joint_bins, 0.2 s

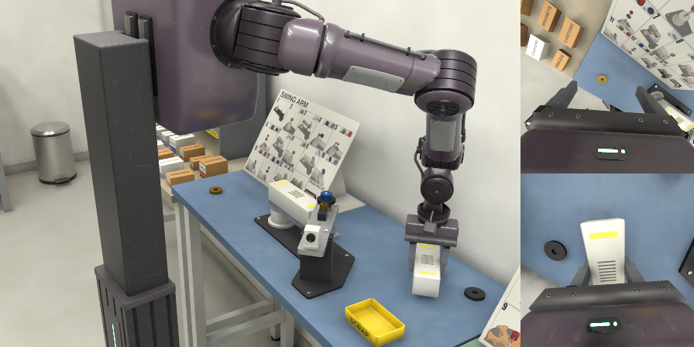R joints 75 39 -123 74 -46 -1 90, 479 -283 45, 0 0 -100, -63 78 0, 55. L joints 107 76 -123 97 -74 2 -47, 426 446 253, -1 0 -100, 40 -92 0, 110. Torso joints 921. Base. Camera -475 -977 772, 53 75 -40, 82 -58 -1

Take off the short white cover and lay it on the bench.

124 125 128 122 131 129 127 106 128 128 128 128 128 128 128 255 128 128 128 128
